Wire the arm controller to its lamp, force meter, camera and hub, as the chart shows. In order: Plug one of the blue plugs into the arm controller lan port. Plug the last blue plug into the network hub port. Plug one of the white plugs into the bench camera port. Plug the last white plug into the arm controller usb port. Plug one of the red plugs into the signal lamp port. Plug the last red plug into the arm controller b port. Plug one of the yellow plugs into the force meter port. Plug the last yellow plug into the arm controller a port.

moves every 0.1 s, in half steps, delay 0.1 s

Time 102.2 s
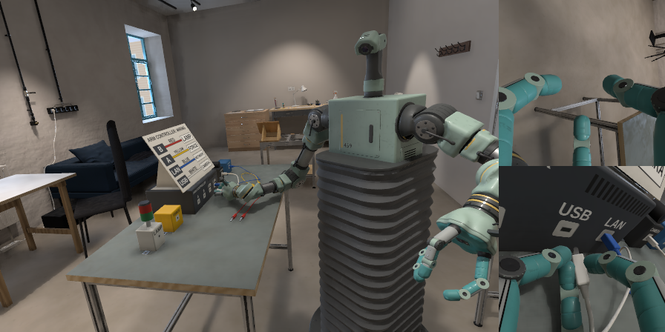C516 R450631594433518572573497568012t500480647i506506644m493489640e548620590 L576596356428562468444421475046t500531647i526485646m473485646e682585390

R528480494435492502500e522482543
R525482494434492504500
R522486494432492503500
R518492496431492504500
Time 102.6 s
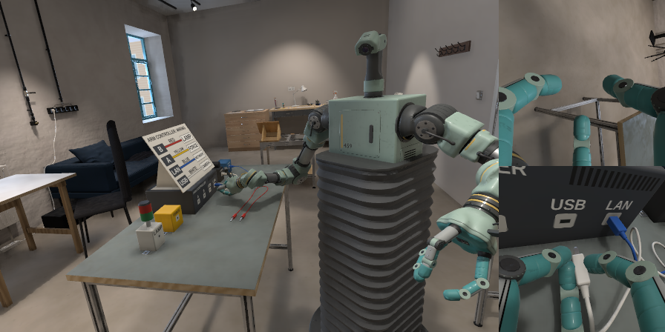C516 R454629593430540559570523568012t500480647i506506644m493489640e553617597 L576596356428562468444421475046t500531647i526485646m473485646e682585390

R514498498431492504500
R513502500434492504500
R510502500434492504500e538484532
R510502500432492503500e541482532
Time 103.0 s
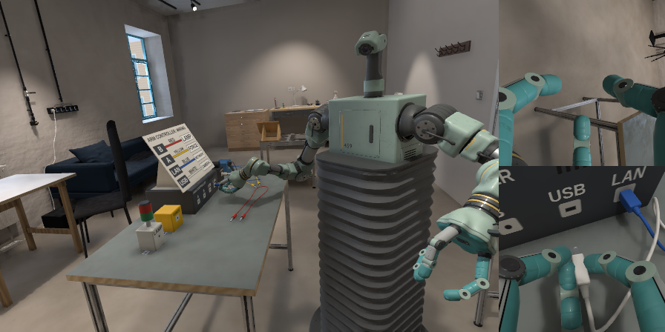C516 R457629591427557536566549556012t500480647i506506644m493489640e559615602 L576596356428562468444421475046t500531647i526485646m473485646e682585390

R510504500431492504500e543478536
R510504500431492504500e544460555
R510504500434492504500e541454558
R509506502441494504500e536458548
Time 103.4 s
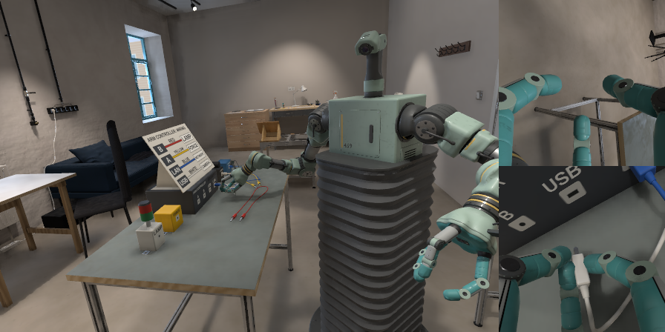C516 R458630590424564509563569536012t500480647i506506644m493489640e566612608 L576596356428562468444421475046t500531647i526485646m473485646e682585390

R509512502452494503500e532464537
R506520502466496501500e522472527
R503524502480498502500e512480520
R502528501e506488512
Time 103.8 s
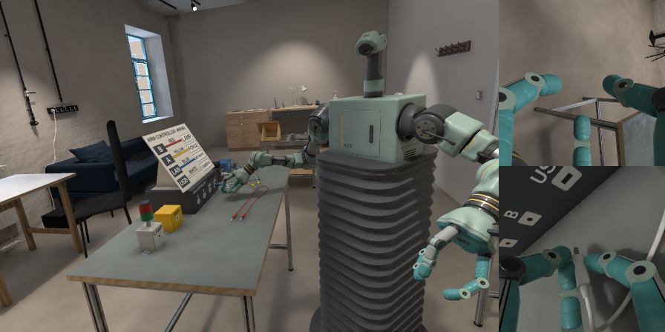C516 R459633589423562487561578516012t500480647i506506644m493489640e572605615 L576596356428562468444421475046t500531647i526485646m473485646e682585390

R502528501e502492507
R502524501e499490507
R502516501e498490509
Re498492506
